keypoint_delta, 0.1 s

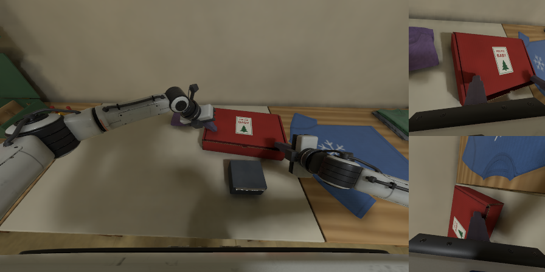R 310 458 338, 1 64 77, 0 77 -64, 0. L 44 455 429, 49 81 30, 87 -44 -23, 0. Base. Head 0 50. Camera 550, 0 76 64, 100 0 0

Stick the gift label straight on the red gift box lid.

R501503502500499501500506495 L498505494498503496498503496 B500500500 E500500
